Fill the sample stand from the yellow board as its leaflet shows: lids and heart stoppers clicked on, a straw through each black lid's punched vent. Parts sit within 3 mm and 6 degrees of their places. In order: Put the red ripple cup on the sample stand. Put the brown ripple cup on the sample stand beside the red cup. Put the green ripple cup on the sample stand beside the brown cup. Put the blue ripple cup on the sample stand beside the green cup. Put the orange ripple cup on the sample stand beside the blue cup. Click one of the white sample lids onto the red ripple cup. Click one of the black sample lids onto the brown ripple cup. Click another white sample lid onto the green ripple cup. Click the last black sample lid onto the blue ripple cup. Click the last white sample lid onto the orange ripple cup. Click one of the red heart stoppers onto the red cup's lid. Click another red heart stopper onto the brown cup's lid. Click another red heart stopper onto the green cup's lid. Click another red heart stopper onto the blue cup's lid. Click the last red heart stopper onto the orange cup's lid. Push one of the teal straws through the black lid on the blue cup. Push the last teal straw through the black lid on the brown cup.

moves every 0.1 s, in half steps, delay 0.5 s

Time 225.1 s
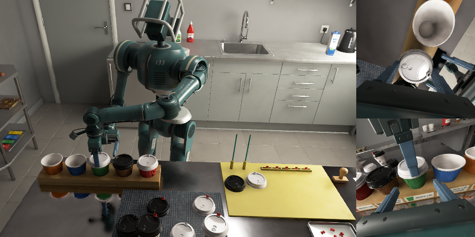C531 R420706499500537407400500500089e412706622 L419695483500600502485498599082e493638499

L500500500
hold
hold
R495500523 L504478501
R490500550501504502500 L513460500500500500505
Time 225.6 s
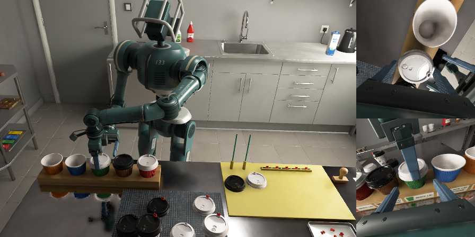C531 R420706499500537407400500500089e412706622 L419697483500600502485498599094e493638499

R468500572503510501500 L537460498500502500500
R446502582504514499500 L564476497
R433502582504516499500 L587490493500502500497
R431504583504518499500 L601498493
R428504584504518501500 L607500493502502499500
R426504585503518501500 L608500494502504499500
R425502583500520500500 L608500494
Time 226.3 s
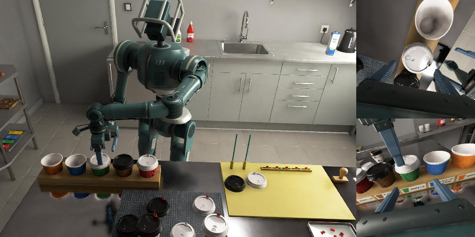C531 R414706511496538408400500505089e412706631 L425690483500600502486498599099e497635496

R427502582500520500500 L608502494502502499500
R428502584500520500500 L608502494502502499500
R426502585501518502500 L607500492499504498500
R424502586499518503500 L608500494
R426502585498520501500 L608502494502502499500
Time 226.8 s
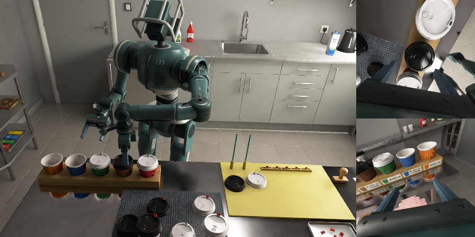C531 R395707534481541411402500521089e409701654 L453689481500600502488498599096e525635491

R428500584498520501500 L610502494502502499500
R429500584497520503500 L608502494502504499500
R434502578497518503500 L606500495
R444502566496514501500 L606500493499502498500
R460500543496510501500 L606500493499502498500
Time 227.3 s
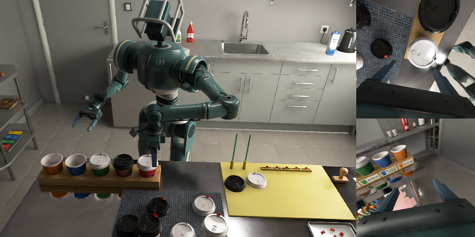C531 R375708557466540415407500537089e409690676 L482689479500600502491498600096e554634496

R475500526498508501500 L606500493500504500500
R487500513 L607500493
L608500494
L608500494499502498500
L608500494499504498500
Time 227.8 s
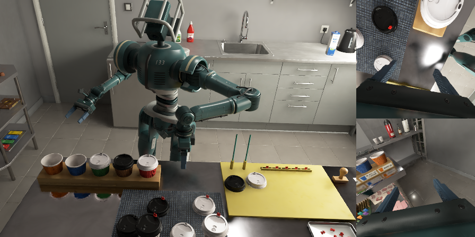C531 R358708577453537420414500551089e414679690 L512689478500600502494498600096e578633511

L608502494e530494557
L604504494502502499500e524500551
L591518494
L573536496500502500500
L546554497
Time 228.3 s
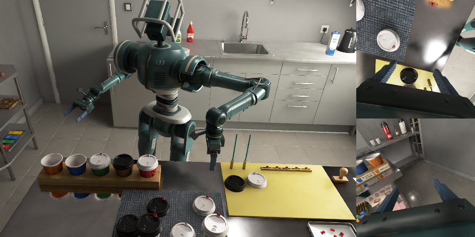C531 R355707580451537421415500553089e415677691 L542689476500600502496498600096e593629530

L523564498
L508552499499500498500
L502532499
L500514500
hold
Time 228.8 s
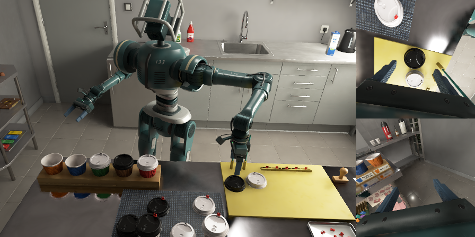C531 R355707579451537421415500553089e415677691 L566695475500600503498497600096e599628543

hold
hold
hold
hold
hold
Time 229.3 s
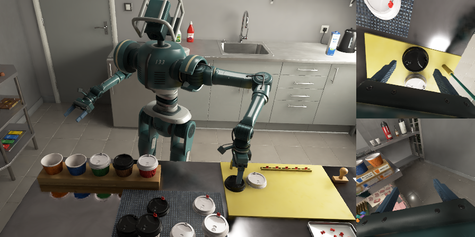C531 R355707579451537421415500553089e415677691 L568705475501600503499497600096e598627541

L500506500500494500500
L500514500500484500500
L500522500500476500500
L500526500500470500500
L502526499500470500500
L501524497500472500500
L499524498500480500500
L500526500500486500500e500510494
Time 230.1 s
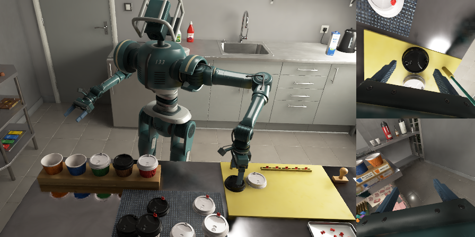C531 R355707579451537421415500553089e415677691 L568707475500600502490498600096e598627541

L501526502
L500522500
L500512500
hold
hold
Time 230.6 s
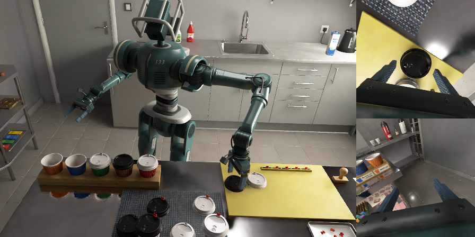C531 R355707579451537421415500553089e415677691 L568714474500600503467497594096e597628538

L500500500500500500477
hold
hold
hold
hold
hold
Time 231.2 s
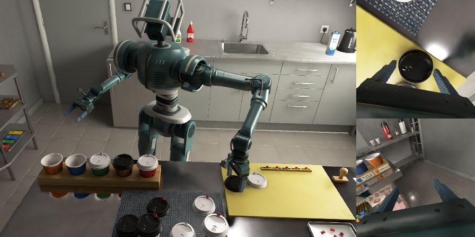C531 R355707579451537421415500553089e415677691 L569717474500600503465498594096e596629536

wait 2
L500480500
L500456500
L500432500
L498414501
L495406498
L486410496
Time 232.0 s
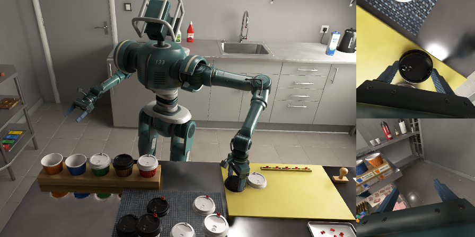C531 R355707579451537421415500553089e415677691 L568718474500600503465497594081e596629536

L466428495
L449450492500502500500
L437474488500504500500
L439490487
L455498492500502500500
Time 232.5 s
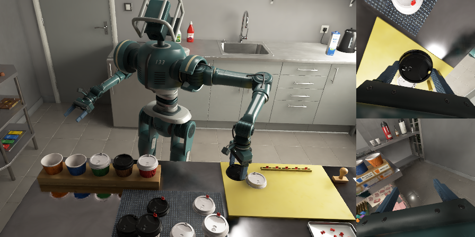C531 R355707579451537421415500553089e415677691 L568698474500600502465498594081e599627542

L472500497
hold
L496500499
hold
hold
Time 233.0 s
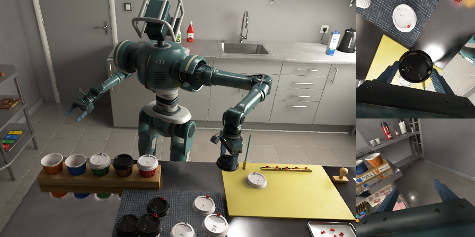C531 R355707579451537421415500553089e415677691 L555686472500600502467498594081e596628536

B500500499
B500496491
B499488476
B499479460
B499473448
B498471442
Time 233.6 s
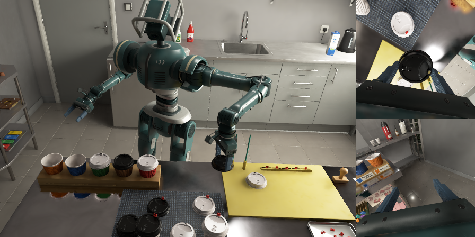C531 R355707579451537421415500553089e415677691 L551686471500600502467498594081e595628534

B498472443
B498475450
B499480461
R500500500 L502502499 B499488477
hold
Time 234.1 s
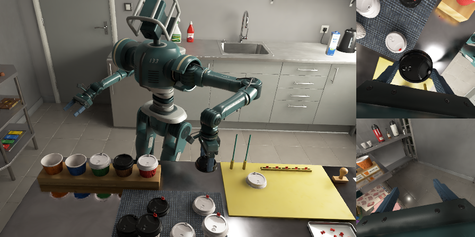C531 R346707599443537427421500562089e418677703 L529686470500600502478498598081e580628527

hold
hold
hold
hold
hold
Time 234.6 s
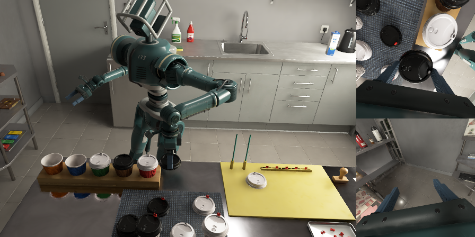C531 R336708630431537437433500574089e425677720 L495686472501600502495498600081e555628520

hold
R510500476502496499500 L477498502
R522500451503492498500 L449494504500502500500
R531500425505486497500 L422492508500504500500
R540500406507482495500 L405490510500504500500
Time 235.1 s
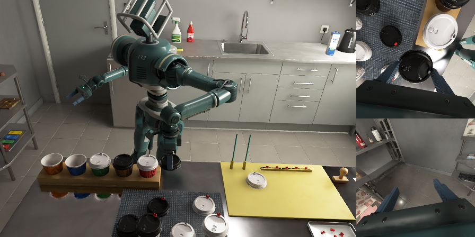C531 R337708629431537437433500574089e425677720 L496686472500600502494498600081e555628520

R544498399507480495500 L396488512500504500500
R545500397505480497500 L394488513500506500500
R545500397505480497500 L394488513
R547498399504480495500 L393490511501504502500
R547498399502478496500 L393490511501506502500
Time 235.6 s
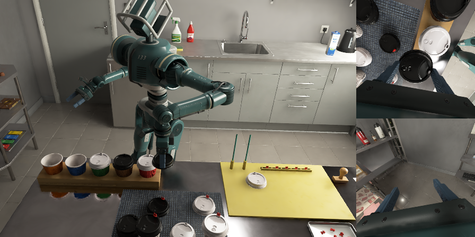C531 R341708620436539434428500570089e422681717 L486685473500600502496498600081e550629514

R548498398500478497500 L393488511498506501500e407496468
R548498398500480497500 L394488513498504501500e405496476
R548498398500480497500 L394488513498504501500e403502483
R548498398500478500500 L394490513500504500500e397500489
R548500398500478500500 L393488511500504500500e397494496
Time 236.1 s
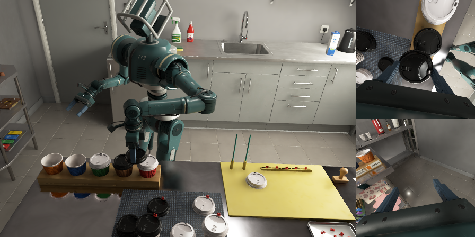C531 R354707592450545426417499556089e410694701 L457682476501600503500497600081e528632501

R545500400497478500500 L393486511498506501500
R545498400496480498500 L396486512500506503500
R547498399496480498500 L403490512
R545498397496480501500 L414498509498504501500
R544498399494480502500 L439518506
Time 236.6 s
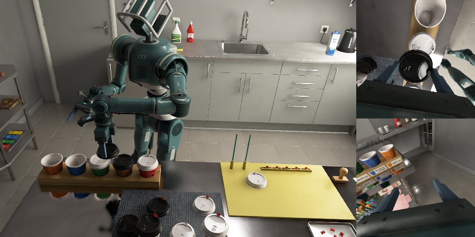C531 R367707563466546418408500538089e402702678 L427679479501600503504497600081e501632495

R544498399493480500500 L463536504
R547496399493480500500 L486540500
R546496402493480500500 L497530500
R536498412493484500500 L500516500
R522502423496490501500
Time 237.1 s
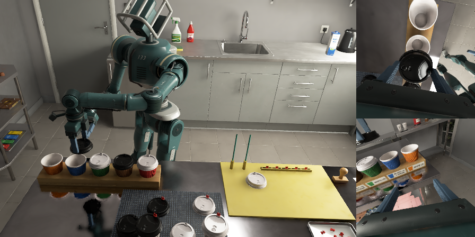C531 R380706535482543412402500520089e398704655 L400676483501600503509497600081e474631498

R513504445497496500500
R504504468
R500504486
hold
hold
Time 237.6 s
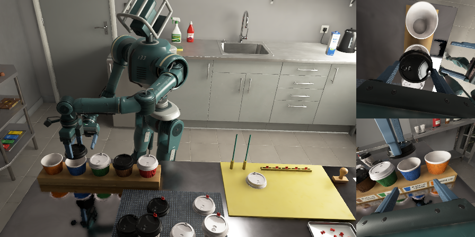C531 R392705508498538407400500502089e396698633 L395684483501600502509498600081e469634500

hold
hold
hold
hold
R498508487 L496508501
